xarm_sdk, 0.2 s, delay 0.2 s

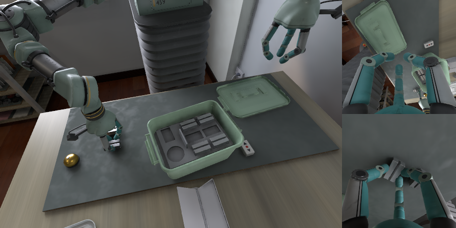R 487 -338 36, 0 0 -100, -100 6 0, 23, tips 0 -33 147, 10 7 146, -11 7 146. L 495 221 261, 0 0 -100, 99 12 0, 23, tips 0 20 146, 17 -10 146, -17 -10 146. Base. Camera 863 -173 554, -64 10 -76, 24 97 -7
right.set_servo_cartesian([487.2, -337.7, 36.2, 179.9, -0.1, -93.2])
right.set_gripper_position(138)
right.move_thumb(0.0, -33.1, 147.4)
right.move_index(10.3, 6.9, 146.2)
right.move_middle(-11.1, 6.9, 146.3)
left.set_servo_cartesian([494.9, 221.2, 260.9, 179.8, -0.1, 96.7])
left.set_gripper_position(140)
left.move_thumb(0.0, 19.6, 146.4)
left.move_index(17.3, -9.5, 146.3)
left.move_middle(-17.2, -9.8, 146.4)
base.move(0.0, 0.0, 0.0)

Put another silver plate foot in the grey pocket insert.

right.set_servo_cartesian([487.8, -337.1, 49.5, 179.9, -0.1, -93.2])
right.set_gripper_position(48)
right.move_thumb(0.0, -25.5, 145.6)
right.move_index(8.9, 1.8, 144.1)
right.move_middle(-8.1, 0.8, 143.8)
left.set_servo_cartesian([494.9, 221.1, 261.0, 179.8, -0.1, 96.7])
left.move_thumb(0.0, 19.5, 145.6)
left.move_index(17.2, -9.6, 146.3)
left.move_middle(-17.2, -10.0, 146.4)
base.move(-0.1, 0.0, 0.0)
